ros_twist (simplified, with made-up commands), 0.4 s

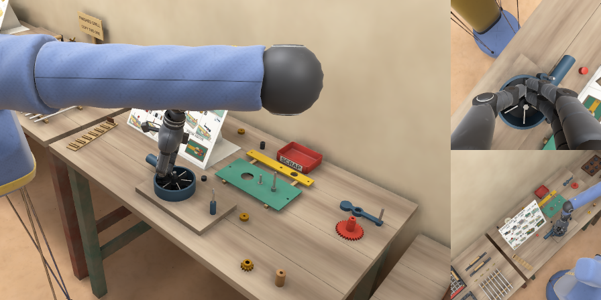R 511 -172 93, -8 22 -97, 74 66 9, 0, tips 0 -11 176, 15 10 178, -15 10 178. Base. Camera -59 -1086 889, 55 62 -56, 76 -65 4

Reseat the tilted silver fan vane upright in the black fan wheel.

twist: {linear: {x: -0.002, y: 0.000, z: -0.009}, angular: {x: 0.00, y: 0.00, z: 0.00}}
gripper: {position: 0.000}
thumb: {thumb_x: 0.000, thumb_y: 0.000, thumb_z: 0.000}
index: {index_x: 0.000, index_y: 0.000, index_z: 0.000}
middle: {middle_x: 0.000, middle_y: 0.004, middle_z: 0.000}
cmd_vel: {linear: {x: 0.000, y: 0.000}, angular: {z: 0.000}}
